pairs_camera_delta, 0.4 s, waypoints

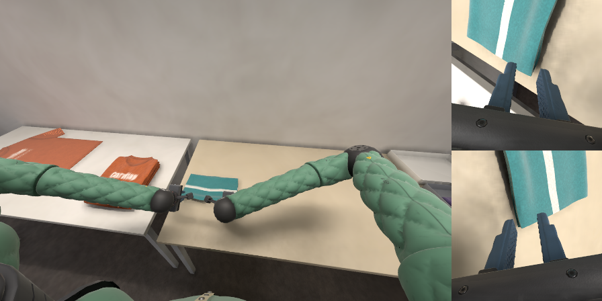R 15 254 742, 8 20 98, 9 -98 20, 26. L -223 231 768, 8 21 98, -11 97 -20, 26. Base. Camera 745, 0 -75 -66

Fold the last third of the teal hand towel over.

R: position x=-3 y=-13 z=-1 rotation rx=-10.5 ry=-1.0 rz=+1.2 grip=+20 | L: position x=+10 y=-12 z=-1 rotation rx=-10.6 ry=-0.9 rz=+1.0 grip=+17 | base forward=+0 left=+0 turn_left=+0.0
